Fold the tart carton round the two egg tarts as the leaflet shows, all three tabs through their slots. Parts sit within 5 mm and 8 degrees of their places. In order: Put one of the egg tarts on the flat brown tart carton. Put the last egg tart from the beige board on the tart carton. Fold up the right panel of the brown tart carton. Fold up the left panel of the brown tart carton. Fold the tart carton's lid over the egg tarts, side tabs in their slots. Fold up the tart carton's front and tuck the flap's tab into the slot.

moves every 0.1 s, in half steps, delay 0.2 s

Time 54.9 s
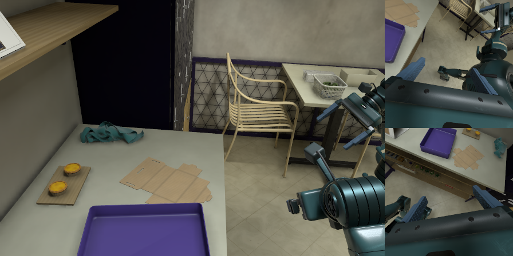C529 R610617456428569487455470584110e687629505 L569605371519565574596471501110e576625282

hold
E510502
E534509
E567517
E597525
E615529
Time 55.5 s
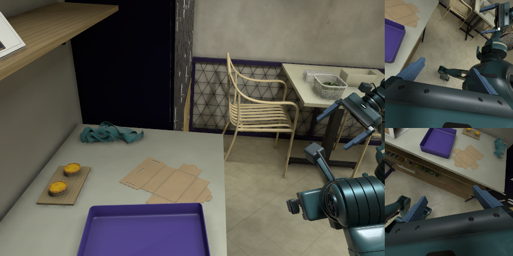C529 R610617456428569487455470584110e687629505 L569605371519565574596471501110e576625282

E616529
E598525
E566517
hold
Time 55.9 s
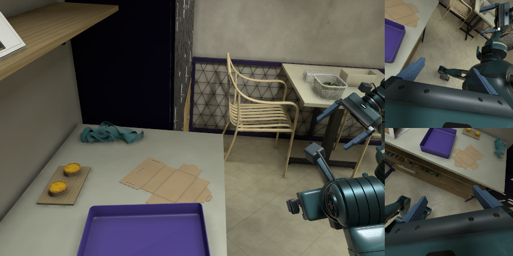C529 R610617456428568487455470584110e687629505 L569605371519565574596471501110e576625282

hold
hold
hold
hold
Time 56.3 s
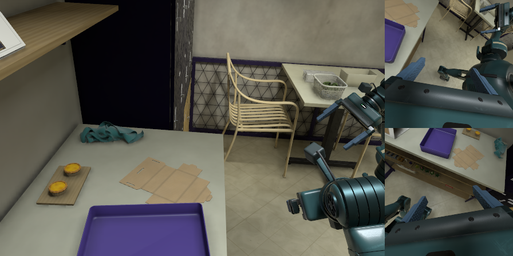C529 R610617456428569487455470584110e687629505 L569605371519565574596471501110e576625282

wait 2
B502500496
B506500488
B512500477
B517500466
B522499456
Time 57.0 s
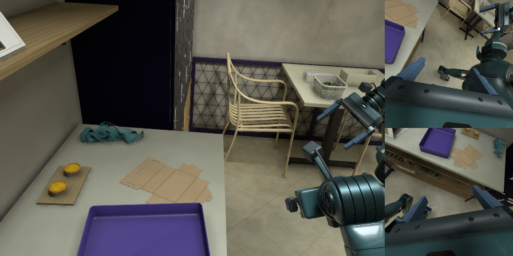C529 R610617457428568488457469585110e688629505 L568605372520565573596471500110e573625283

B527499447
B531498440
B534498433
B536498428
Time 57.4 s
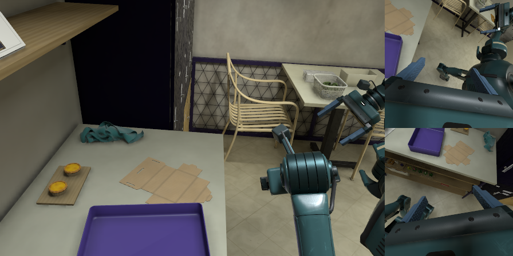C529 R612617464427568497468469590110e695629502 L559605386529565570595471487110e552625297

B538498425
B539497423
B539497423
B538498424
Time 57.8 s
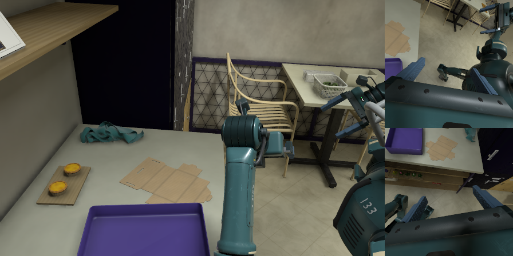C529 R616617476428568513488469595110e706629495 L548605411544565562590471467110e522625326

B537498427
B534498431
B531498437
B528498445
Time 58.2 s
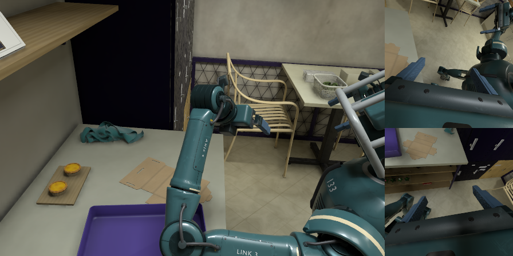C529 R624617487433568530511469595110e715629484 L542605440557565550580471447110e497625363

B524499454
B519500463
B513500472
B508500483
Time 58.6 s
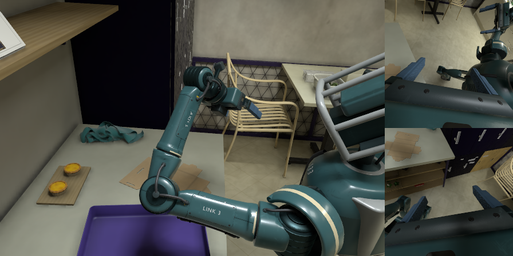C529 R631617494440569541527470591110e721629476 L542605462565565539569471434110e485625394

hold
hold
hold
hold
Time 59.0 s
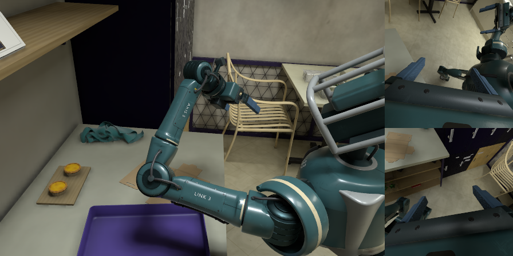C529 R634617496442569544532470590110e722629473 L543605469567565536565471430110e482625405

hold
hold
R469516540491504500460 L457512535496478497463
R436534578482508500460 L414526569495454494500
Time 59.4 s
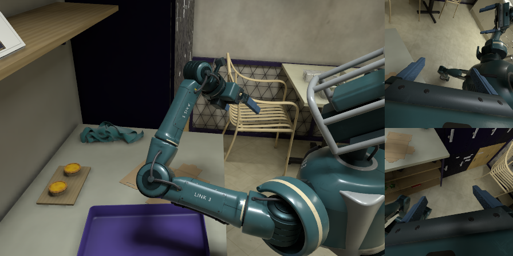C529 R634617496442569544532470590110e722629473 L543605469567565536565471430110e483625404

R417550584478508500460 L392536576492446493500
R413558568479508502460 L390536566493448495500
R408564552479510502460 L387538556495448498500
R400566541481510503460 L384544549495450498500
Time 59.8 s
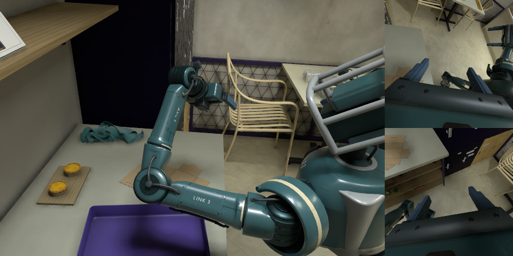C529 R620625511444574537536482591087e716625487 L525610482556564553582465456088e481626401

R395566523485510501465e392544598 L378546538495452498500
R394566508487508500500e390540579 L377546527494452501500
R391562492489508501500e385536566 L378550516493452504500
R391560478494508501500e377538554 L377552509493454504500
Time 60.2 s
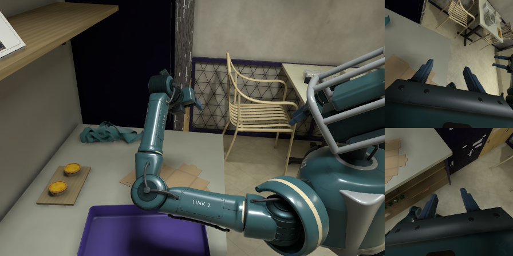C529 R598639518446579530543495590051e695633511 L499620492534566567592462490073e480629396

R391554465498506501500 L377552499494456505500
R395552454499504503500 L378552489494456505500
R399546441502502504500 L381552481494458505500
R403540430503502505500 L382554474493458508500
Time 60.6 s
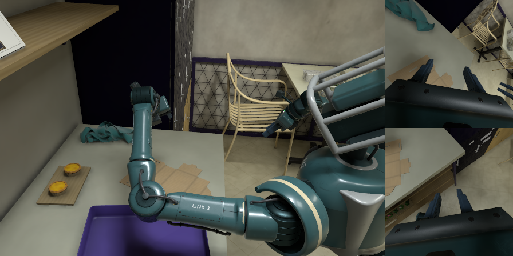C529 R575652512447580529547499588038e668641524 L472631493509571570591465524073e479630391

R408534418504502509500 L384552464491460509500
R415530410505500511500 L387550456491460509500
R421524403506498513500 L389550448492462511500
R431516405507498514500e399488476 L391550442491464513500
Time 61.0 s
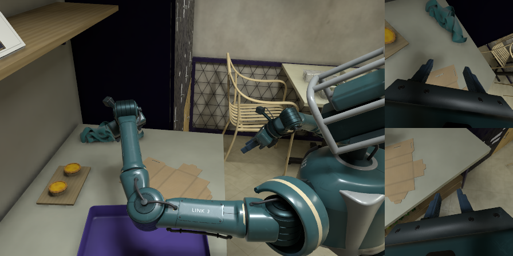C529 R554661496444577531548499588038e640648525 L446643487484574565580472552073e479632387

R461508439e439474485 L395548436491464513500
R488502481e483486497 L400546429489464514500
R500500500e504498504 L404542423489464514500
L407540416487466515500
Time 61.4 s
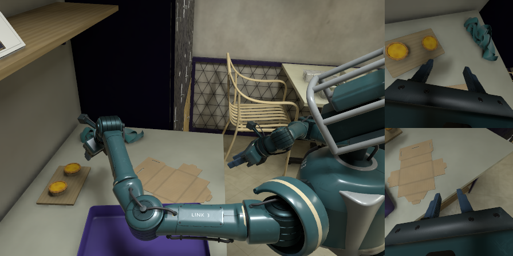C529 R542664480438571534548499588038e619647520 L422654473460576552565483574073e479634382

R500500500501500502500 L411538410487468515500
L421534412487470513500
L453520445491482509500
L487506482497494504500
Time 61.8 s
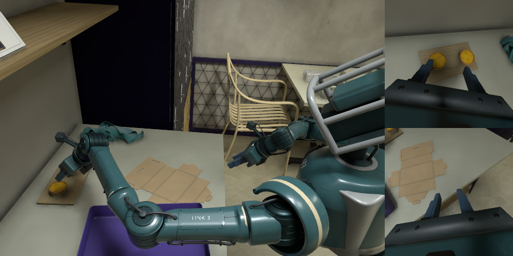C529 R542664480438570534547500588038e619646520 L402663455441574532545497589073e479636378

hold
hold
L486522516500502500497
L473544527501502502500
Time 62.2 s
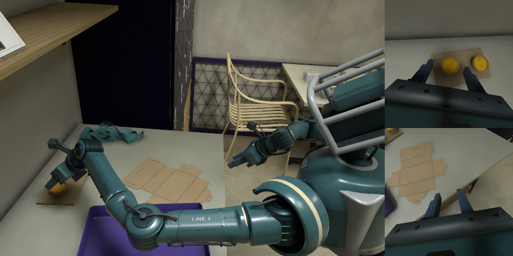C529 R542664480438570534547500588038e619646520 L398664450438573527540500592073e479636377

L479550521501502502497
L491540509
L496522502500500500497
L498510501
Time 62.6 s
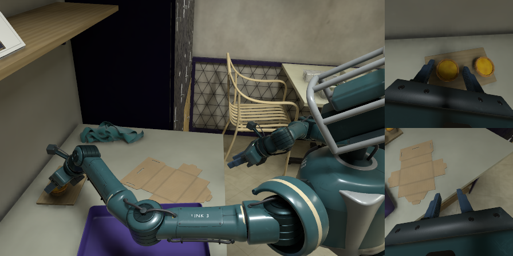C529 R542664480438571534548500588038e619646520 L394673454437573528541500591068e479639383

L500502500500500500497
hold
L500500500500500500497
hold
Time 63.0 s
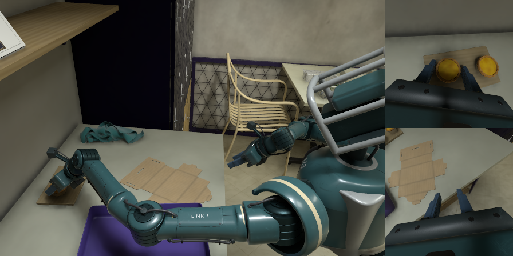C529 R542664480438571534547500588038e619646520 L394675454438573528541500591062e479640383

L500500500500500500497
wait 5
L503462501
L513428505500504500500
L546434513500516500500
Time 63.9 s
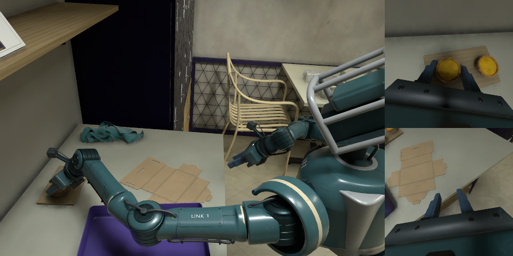C529 R542664480438571534547500588038e619646520 L394675454438573528541500591058e479640383

L582464522500526500500
L600486526500532500500
L608498529500534500500e506498444
L611502530500534500500e506494453
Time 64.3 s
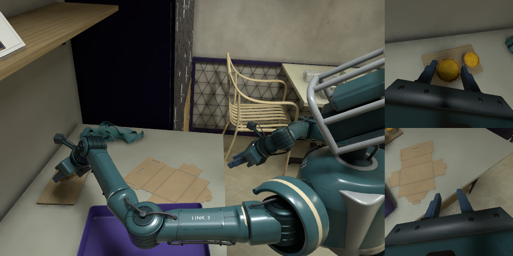C529 R542664480438571534547500588038e619646520 L404662457441573535551500586058e479637377

L613502529499534498500
L613502529499536498500
L613502529502536499500
L613502529502536499500
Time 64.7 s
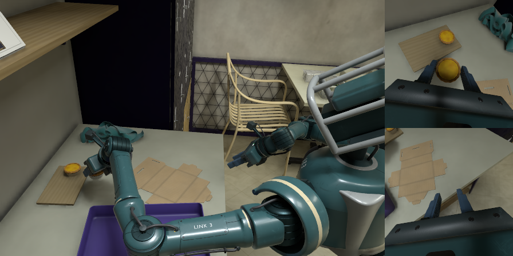C529 R542664480438571534547500588038e619646520 L428662463451573548571501571058e480636366

L613502529499536498500
L613502529499536498500
L614500528499536498500
L613500526499534498500
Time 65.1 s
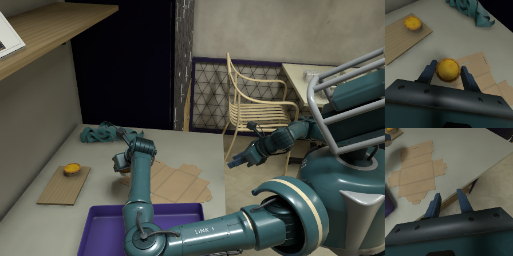C529 R542664480438571534547500588038e619646520 L453662469466573560587501549058e481636362

L613500526500534500500e496498515
L613502526502536499500
L608506525502534499500
L585536518499526498500
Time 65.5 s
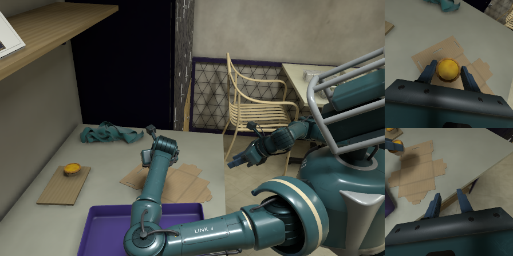C529 R542664480438571534547500588038e619646520 L478662474482573566597501525058e481637364

L555562511499518498500
L527546505
L509516500
hold
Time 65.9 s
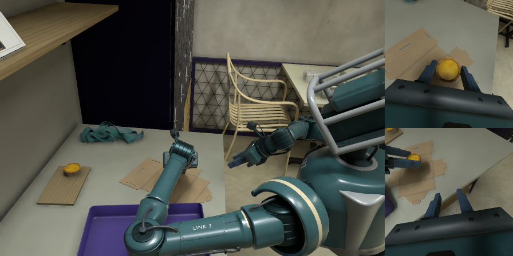C529 R542664480438571534547500588038e619646520 L496670478497573568600500505058e480640368

hold
hold
hold
L500512504
L500524509
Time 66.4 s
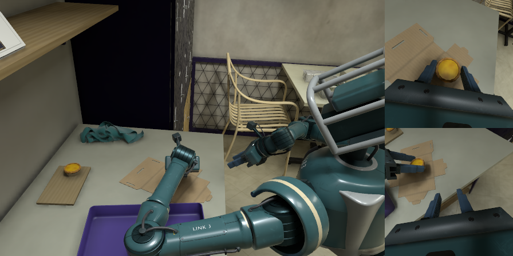C529 R542664480438571534547500588038e619646520 L498672478497573569600500504058e480641368

L501524506
L501516502
L502510499
L500506500500502500509
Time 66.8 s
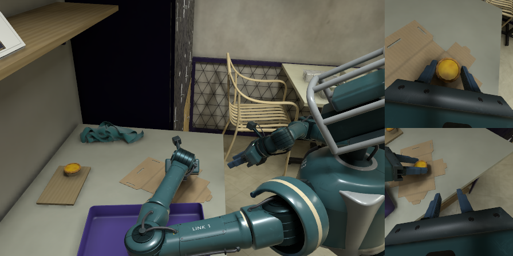C529 R542664480438571534547500588038e619646520 L498676480497573569600500504058e480642369

L500502500
hold
hold
hold
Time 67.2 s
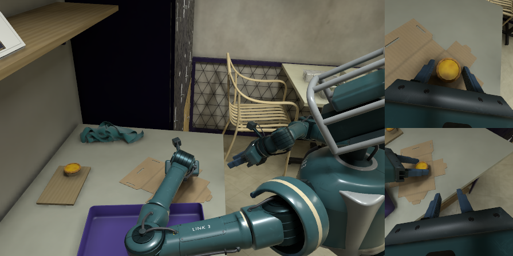C529 R542664480438571534547500588038e619646520 L498677480498573569600500503067e480643369

hold
L499462494500498500500
L490430489500496500506
L457438490501488502500
L420464495501478502500e500480491
L397482500500470500500
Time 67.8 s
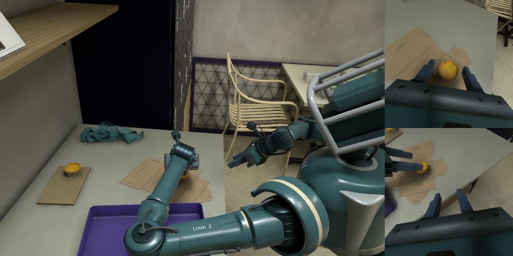C529 R542664480438570534547500588038e619646520 L496667478496572569600500506072e480640368

L391492500500468500500
L389498501501468502500
L388498500501468502500
L390496499501466502500
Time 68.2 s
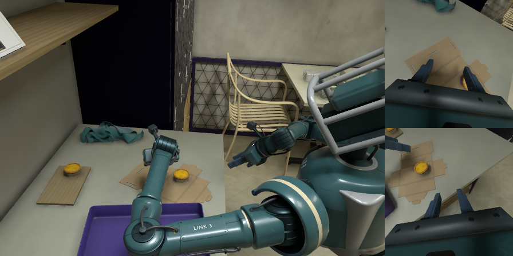C529 R542664480438570534547500588038e619646520 L473664478481572566596500528073e480638367

L390496499501466502500
L390498499501468502500
L390498499501468502500
L390498499501468502500e497496539
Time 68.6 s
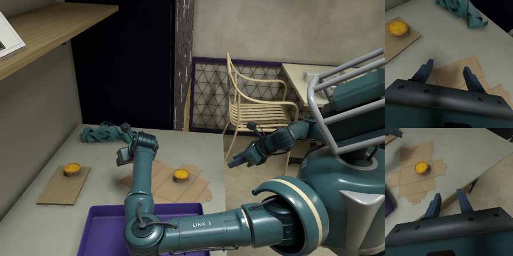C529 R542664480438571534548500588038e619646520 L448663478464572560586501551073e480638371

L390496499501466502500e497490548
L392496498501466502500
L392496498501468502500
L393498500501468502500
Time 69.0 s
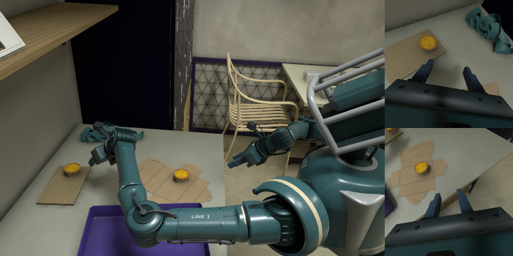C529 R542664480438571534548500588038e619646520 L424662478451572549571500571073e479637380

L402498500501470502500
L439498499501480502500
L478498500
hold
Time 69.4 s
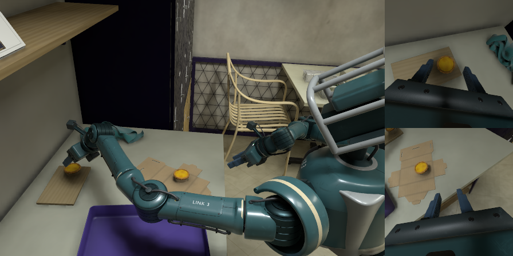C529 R542664480438571534548500588038e619646520 L402662477441571537553500585073e480635397

hold
L491524509501502502497
L483546515
L485546514500502500497
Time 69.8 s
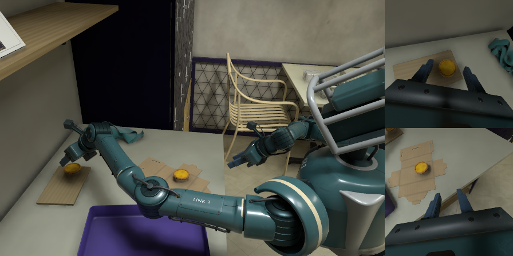C529 R542664480438570534547500588038e619646520 L400662477440571537552500585073e481634400

L493532508
L495526503
L495526503501500502497
L498518501
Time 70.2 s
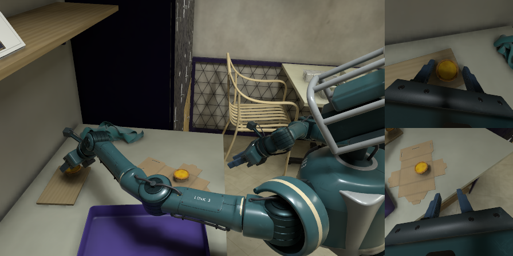C529 R542664480438570534547500588038e619646520 L398671480440571538553500585067e483637405

L500508500500500500497
L500502500
L501500502500500500497
hold
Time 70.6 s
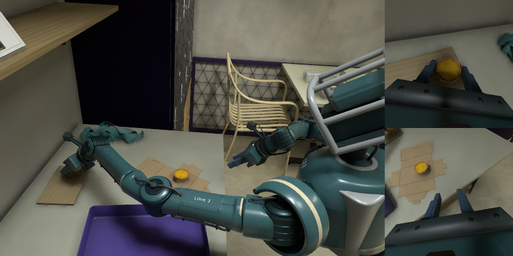C529 R542664480438571534547500588038e619646520 L397675480440570538553500585061e483639406

L500500500500500500497
L500494500
L504462500
L511432499500504500500
L535440494500512500500
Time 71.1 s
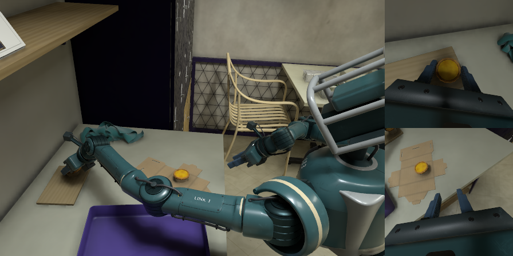C529 R542664480438571534547500588038e619646520 L397674480440570538553500585058e483639406

L562466490500520500500
L580484485500524500500
L598494482499530498500
L609500482499534498500
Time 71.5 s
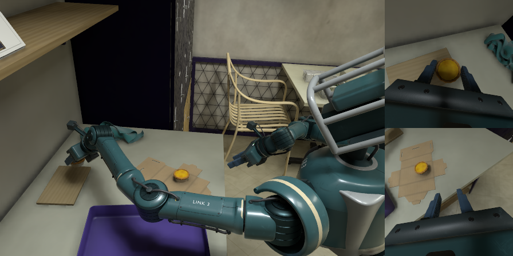C529 R542664480438571534547500588038e619646520 L405663479443570543560500580058e480636395

L611502481499536498500
L614504482499536498500
L614502482499536498500
L614500482501536497500
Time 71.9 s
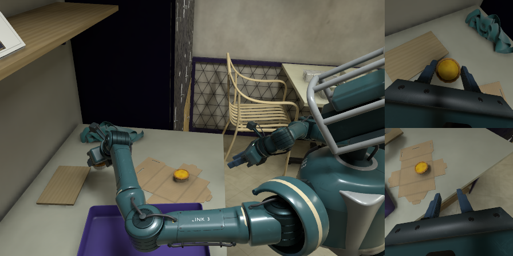C529 R542664480438571534547500588038e619646520 L428662475455570555578501563058e479638376

L614502482501536497500
L613502480500536500500
L613502480500536500500
L615502479499536498500
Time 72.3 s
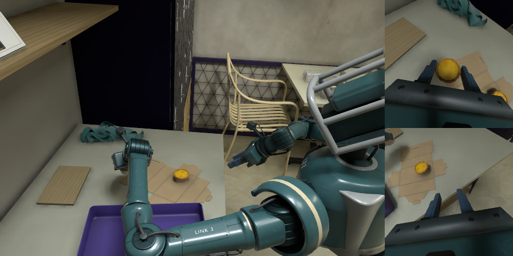C529 R542664480438571534547500588038e619646520 L453662470471571565591500540058e481637362

L615502479499536498500
L602518481501532497500
L575552485501524497500
L545560491499514498500
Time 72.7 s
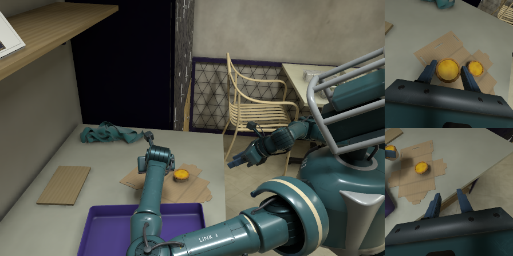C529 R542664480438571534547500588038e619646520 L478663465489571570599501515058e484636353

L521534497
L506508499500502500500
L500500500
hold
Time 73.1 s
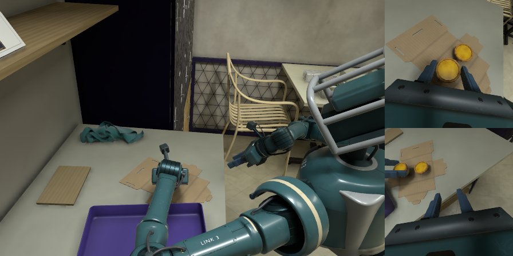C529 R542664480438571534547500588038e619646520 L489672463498571570600500503058e486636349

L498504501
L500514500
L499522498
L497518499
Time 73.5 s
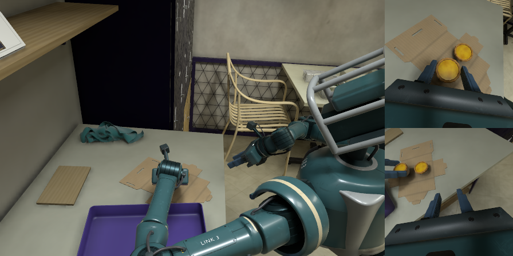C529 R542664480438571534547500588038e619646520 L489673463498571570600500503058e486636349

L498512501
hold
L500502500500500500509
hold
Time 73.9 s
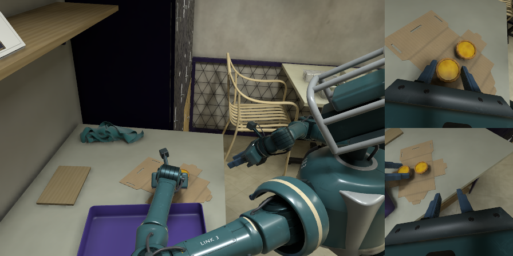C529 R542664480438571534547500588038e619646520 L489676463498571570600500503058e486637349

hold
hold
hold
hold
hold
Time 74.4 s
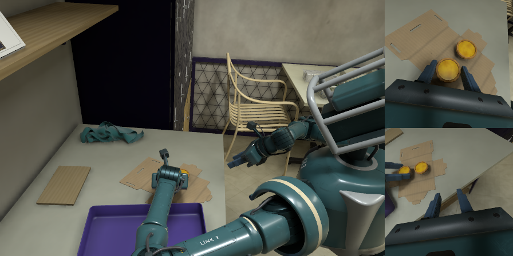C529 R542664480438571534547500588038e619646520 L489677463498571570600500503060e486637349

hold
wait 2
L502468495
L504440494498502501537
L516448514484510504500e481496543
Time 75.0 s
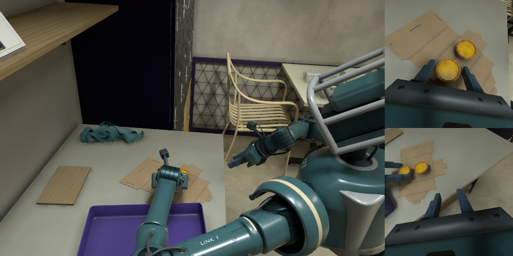C529 R542664480438571534547500588038e619646520 L489676463498571570600500503067e486637349

L527472540471518505500e466502593
L533492557464524509500e466510629
L536506560461526511500e475504644
L537512562458528510500
